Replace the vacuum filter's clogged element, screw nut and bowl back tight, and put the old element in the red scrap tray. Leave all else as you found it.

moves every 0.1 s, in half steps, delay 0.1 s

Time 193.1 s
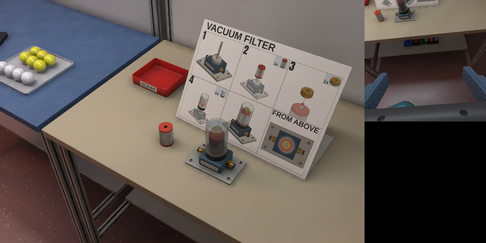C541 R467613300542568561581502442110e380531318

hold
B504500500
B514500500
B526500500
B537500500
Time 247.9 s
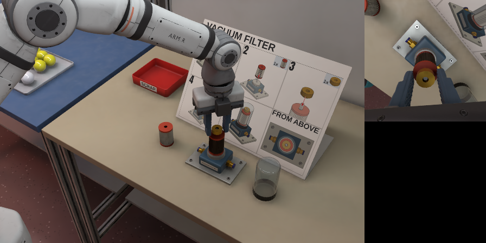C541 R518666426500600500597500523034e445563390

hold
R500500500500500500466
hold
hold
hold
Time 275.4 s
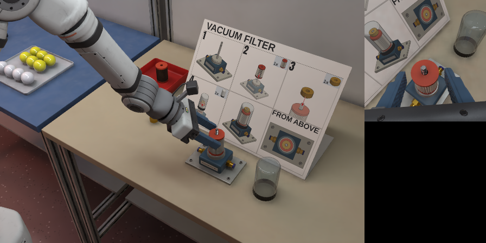C541 R517669426574567506508500400056e432554393

R437448535493492515500
R443476554489486524500
R455496561488484529500
R462508559489484530500
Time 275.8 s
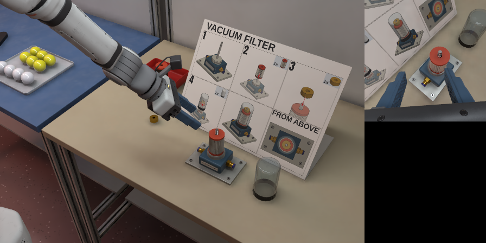C541 R504660434566575506515495401056e420545390

R464510556489484530500
R460508555489484530500
R457508558487482533500
R450508568486476540500
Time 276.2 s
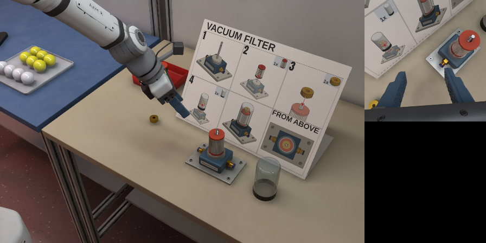C541 R497661446548587506527492404056e419547394

R439508585485470549500
R429516597485468555500
R427532598485468555500
R439554579490476543500
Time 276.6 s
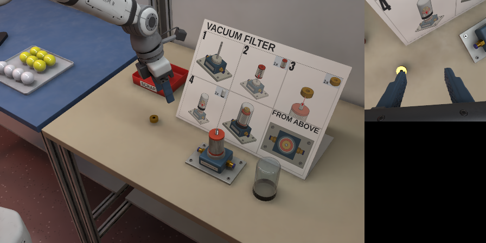C541 R484664463515599502548495412056e422553403

R462578549496488522500
R481586521499496507500
R494572505
R500546500
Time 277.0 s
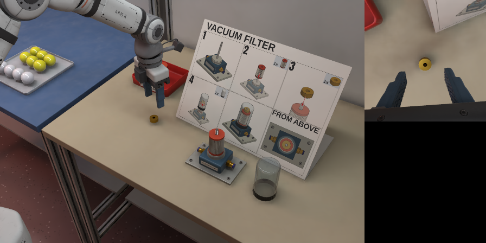C541 R477679472501600499556499417056e428565414

R501520498
hold
hold
hold
R497516498500500500488
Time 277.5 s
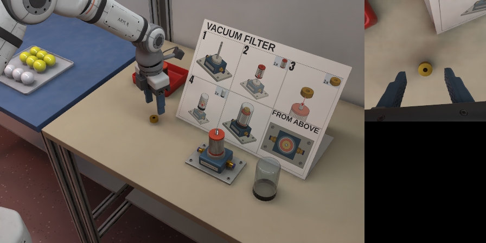C541 R477683472501600500556499417056e429568416

R494532495
R492546494
R493548492
R493542492
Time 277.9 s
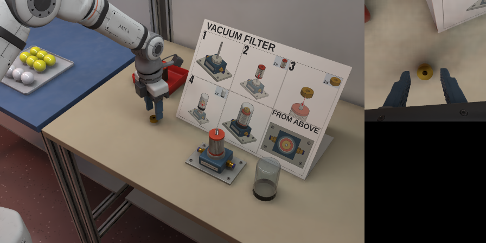C541 R476690472501600500556499417044e430570417

R494530495
hold
R498504499
hold
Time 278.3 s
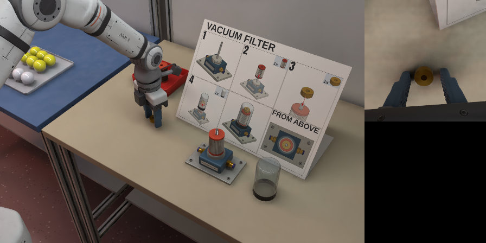C541 R475696471501600500556499417044e431573419

hold
R500500500500500500460
R500500500500500500460
R500500500500500500460
R500498500500500500460
R500498500500500500467
hold
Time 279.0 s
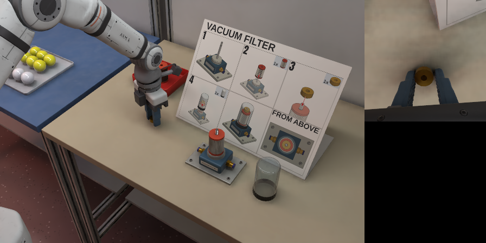C541 R475696471501600500556499417025e431573419

R500500500
hold
R500488500
R500464500
R500432500500498500500
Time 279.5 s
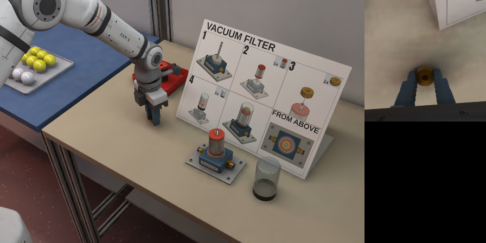C541 R475695471501600500556499417024e431573419

R500402500
R505384494
R512376484
R521392473500502500500
